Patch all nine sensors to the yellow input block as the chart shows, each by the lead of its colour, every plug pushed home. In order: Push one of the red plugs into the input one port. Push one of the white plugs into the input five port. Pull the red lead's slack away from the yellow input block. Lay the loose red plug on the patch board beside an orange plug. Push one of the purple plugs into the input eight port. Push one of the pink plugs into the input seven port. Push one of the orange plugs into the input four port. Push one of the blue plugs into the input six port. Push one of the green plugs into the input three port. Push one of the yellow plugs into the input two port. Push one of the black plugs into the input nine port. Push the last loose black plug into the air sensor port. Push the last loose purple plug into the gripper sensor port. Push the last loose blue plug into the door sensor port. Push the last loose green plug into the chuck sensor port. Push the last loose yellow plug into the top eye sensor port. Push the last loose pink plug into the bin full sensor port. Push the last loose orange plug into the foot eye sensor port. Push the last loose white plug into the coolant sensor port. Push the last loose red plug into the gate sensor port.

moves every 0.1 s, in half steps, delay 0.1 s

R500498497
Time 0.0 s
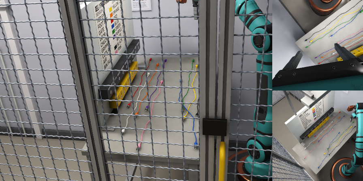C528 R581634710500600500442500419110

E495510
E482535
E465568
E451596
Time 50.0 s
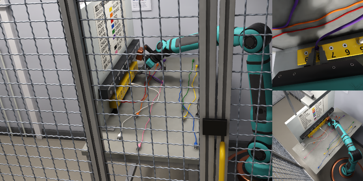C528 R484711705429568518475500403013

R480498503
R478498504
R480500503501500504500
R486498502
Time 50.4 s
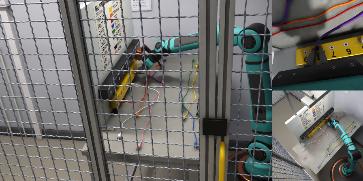C528 R482711705430569518475500403013

R496498499500500502500
R501496498500500500500
R503496497
hold
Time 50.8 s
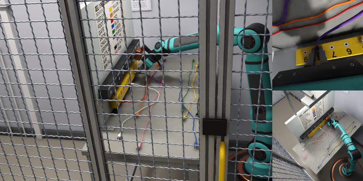C528 R482711705430569518475500403013

hold
hold
R501496498500500500514
hold
R505486497
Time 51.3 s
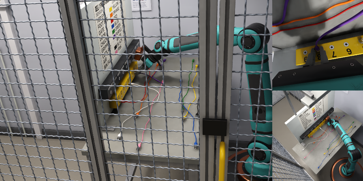C528 R482711705430569518475500403027

R515476494500502500500
R527464491500510500500
R541458489500518500500
R550458486500528500500
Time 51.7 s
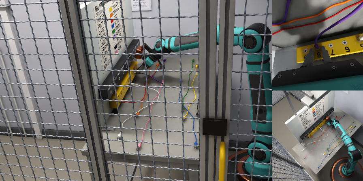C528 R484708704430569520473500404027

R558458485500536500500
R564462482500544500500
R568462481502548499500
R568468481502550499500
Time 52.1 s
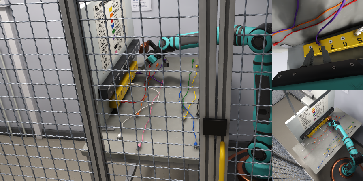C528 R493702702436569533454500411027

R568470482503552501500
R566478483501552502500
R562484483500552500500
R558492484500552500500
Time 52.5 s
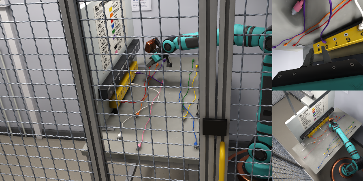C528 R503698700446569548434500425027

R552498484500552500500
R546504486502554501500
R539510487502554501500
R535518486500552500500
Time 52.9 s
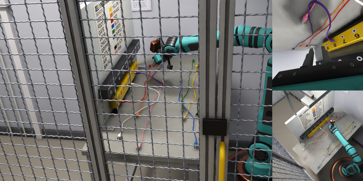C528 R511698697461569561415500447027

R529526488501552498500
R523534488501552498500
R517540489501552498500
R511546489500552500500
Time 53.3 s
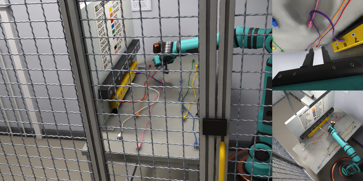C528 R516702695483569571403500477027

R508548489500552500500
R505550491500550500500
R502550492500548500500
R502548492500542500500
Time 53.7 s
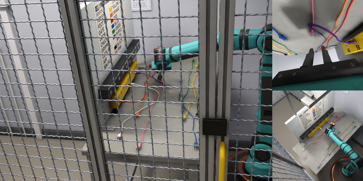C528 R517709694501568573400500501027

R500542494500534498500
R501528496500522498500
hold
hold
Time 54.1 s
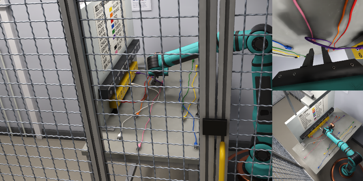C528 R517716693516568571402500522027

R502498500
hold
hold
hold
hold
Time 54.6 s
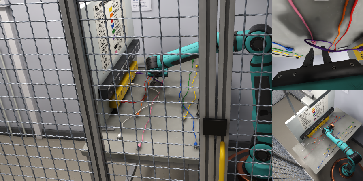C528 R517717693517568571403501523027

hold
R502498501
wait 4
R508502500
R513510501
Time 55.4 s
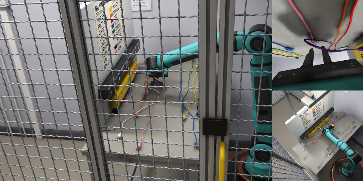C528 R517717693517568571403501523027

R515518503500500502500
R515524503
R513528503
R509528502
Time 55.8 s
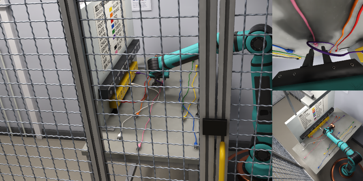C528 R519721694517568571403500523027

R506522501
R504516499
hold
hold
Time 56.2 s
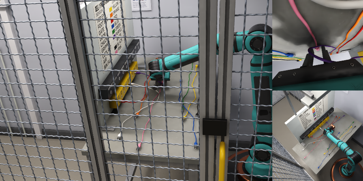C528 R520724694517568571403500523027

hold
R502500500500500500473
hold
hold
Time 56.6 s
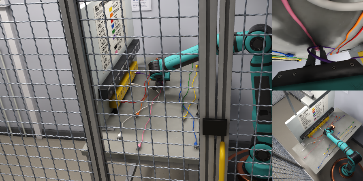C528 R520724694517568571403499523014

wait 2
R502490500
R504476499500498500500
R516454500500490500500
R533438500502482500500
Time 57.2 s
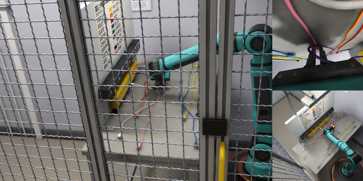C528 R520723694517568571403500523013

R551438499502470500500
R563450498504462499500
R568472496504456501500
R568490495504452502500
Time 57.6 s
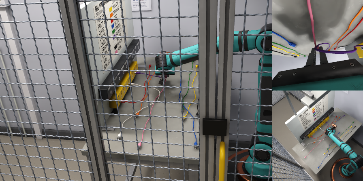C528 R526714694507568573400500510013

R556494492502450502500
R540488491502448500500
R519478488500448500500
R502470488500448500500
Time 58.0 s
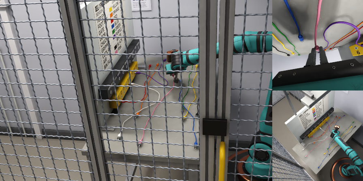C528 R536713693487567573402500483013

R483466487498448500500
R468462489500448500500
R452464491499450502500
R437466491499450502500
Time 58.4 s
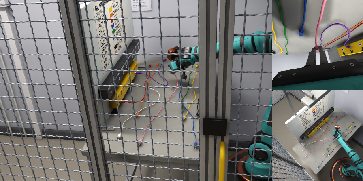C528 R534709691467567566411500455013

R422474494499448502500
R411480495500448500500
R400492497500448500500
R392500499500448500500
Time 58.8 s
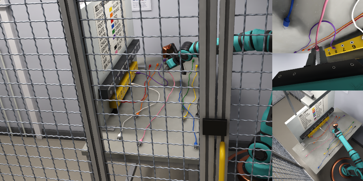C528 R523704690450568554427500432013

R387510499499448501500
R382516501498448501500
R384524501498450501500
R387528503500452500500
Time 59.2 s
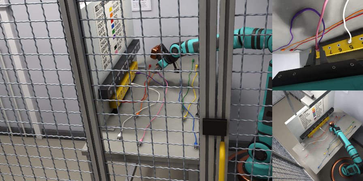C528 R505705690437568538448500414013

R399528505500458500500
R415526506498464501500
R444518503499476503500
hold
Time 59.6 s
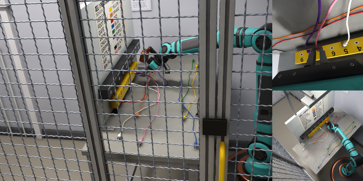C528 R487711691430569520472500404013

hold
hold
hold
hold
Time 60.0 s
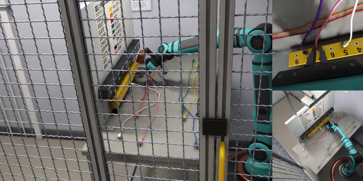C528 R485711692429568518476500403013

hold
R490496502500502498500
R481494505500504498500
R475494506
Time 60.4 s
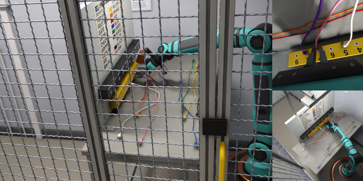C528 R484711692429568518475499403013

R477496506
R481498505502502501500
R480498503
R478498504501500504500
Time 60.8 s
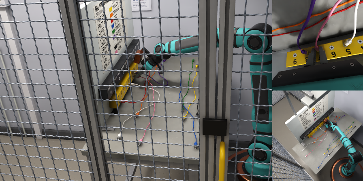C528 R480711693430569519474500403013

R478498504
R481498505501500504500
R488498503
R496498501
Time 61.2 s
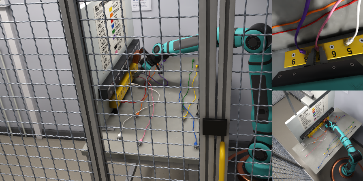C528 R479711693430569519474500403013

R502496499501500502500
R504496499500500500500
hold
hold
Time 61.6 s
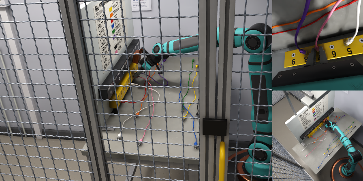C528 R479711693430569518474500403013

hold
hold
R501496498500500500514
hold
R508486498
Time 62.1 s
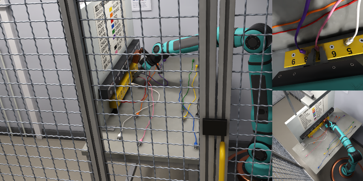C528 R479711693430569518474500403027

R513476494500498500500
R516466483500492500500
R517462469500482500500
R514464451500472500500
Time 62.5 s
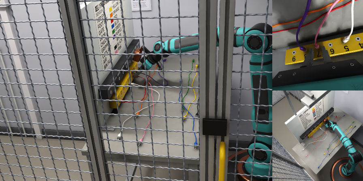C528 R480708692430569517476500403027

R512466436500464500500
R508472421502456500500
R506476408502452500500
R502482396502450502500
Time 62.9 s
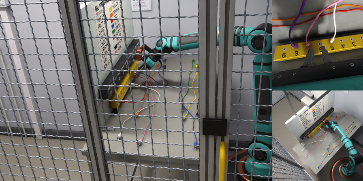C528 R482702680428569501499501400027

R501484386500448502500
R500488378500448502500
R497492372500446500500
R495498368502446500500
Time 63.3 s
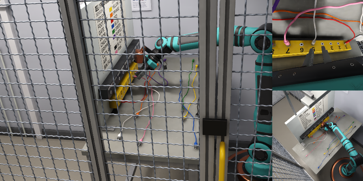C528 R482701661430569481527502404027

R495502365502446501500
R494506366501448503500
R495510366499448502500
R493514369499448502500
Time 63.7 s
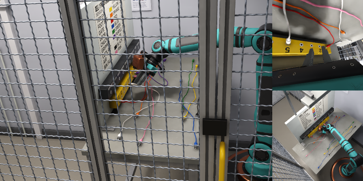C528 R481702640438569463553503416027

R493518373501448503500
R492524380500448503500
R494528387502448501500
R495532397501446501500
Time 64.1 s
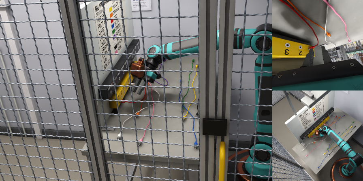C528 R479705623448569449573505431027

R496534408500448503500
R496538422500450503500
R496542436499452503500
R496542452501458502500
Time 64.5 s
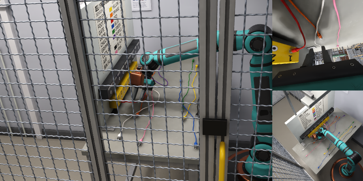C528 R478711607465569436590507457027

R497540466500466500500
R500526478500478500500
hold
hold
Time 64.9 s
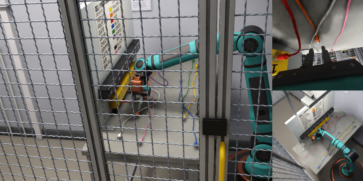C528 R478717603474569432595507471027

hold
hold
R509514502498502501500
R517528501498504501500
R518536503
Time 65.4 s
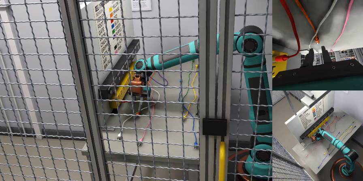C528 R478719603475568431596507471027

R513534502
R509526501
R504518501
hold
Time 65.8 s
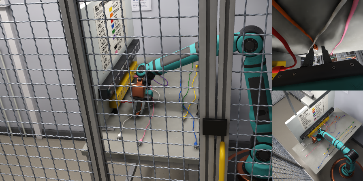C528 R480724603474568431595507470027

hold
hold
R502498499500500500473
hold
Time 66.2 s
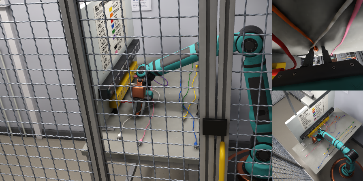C528 R480724603474568432595507470027

hold
hold
R502492499
R502480499
R508466498498504501500
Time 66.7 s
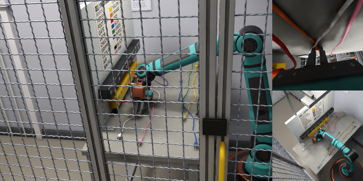C528 R480724603474568432595507470013

R515454495498512501500
R528448495498522501500
R540448501498530501500
R554454514496538501500
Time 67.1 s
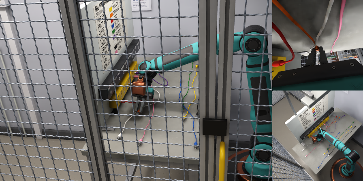C528 R482718602469567433593506463013

R567466526496544500500
R577476538496548500500
R582486548496550500500
R581494557497550499500
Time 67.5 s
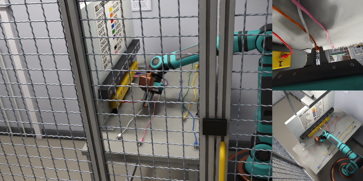C528 R491713605456566439583505445013

R577500564497552500500
R565504571497552500500
R553506577497552500500
R532504580498552499500
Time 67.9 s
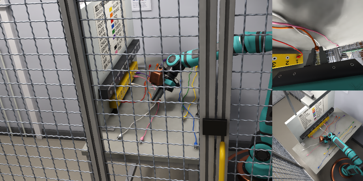C528 R503712615440564452565503424013

R510502581498552499500
R486498583499552497500
R465496583499552497500
R446494583499552497500
